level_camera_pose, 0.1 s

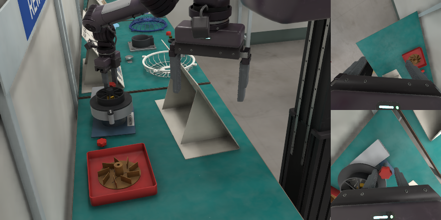R -237 615 1278, 0 100 0, 44 0 90, 46. L 67 305 596, 0 100 0, -94 0 34, 110. Base. Camera 1514, -2 50 86, 100 4 0
R441654569500600500544500590046 L517576399500600500406500534110 B500500500

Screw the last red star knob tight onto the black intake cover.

R441653569500600500535500594046
